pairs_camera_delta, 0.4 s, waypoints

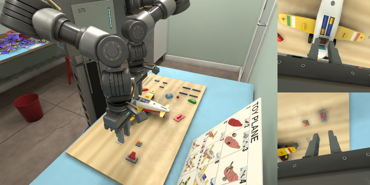R -49 144 580, 5 82 56, -49 51 -71, 24. L -3 8 811, 5 83 56, -48 51 -71, 22. Camera 1364, -4 -82 -56

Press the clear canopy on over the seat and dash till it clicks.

R: position x=+0 y=+0 z=+0 | L: position x=+74 y=-18 z=+33 rotation rx=-1.0 ry=-17.3 rz=-12.0 grip=+16
